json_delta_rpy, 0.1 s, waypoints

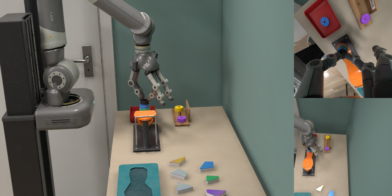R 382 -6 148, 0 1 -100, 83 -56 0, 11, tips 0 -18 174, 30 96 176, 0 16 177, -30 96 176. Camera 374 -1842 755, 1 95 -32, 100 -2 -4

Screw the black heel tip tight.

{"arm": {"position": {"x": -0.1, "y": 0.6, "z": -0.1}, "rotation": {"roll": 0.0, "pitch": 0.0, "yaw": -10.6}, "grip": 0.00, "thumb": {"thumb_x": 0.0, "thumb_y": 0.5, "thumb_z": -0.4}, "index": {"index_x": 0.0, "index_y": -0.5, "index_z": 0.2}, "middle": {"middle_x": 0.0, "middle_y": -6.9, "middle_z": -2.8}, "ring": {"ring_x": 0.0, "ring_y": -0.7, "ring_z": 0.4}}}
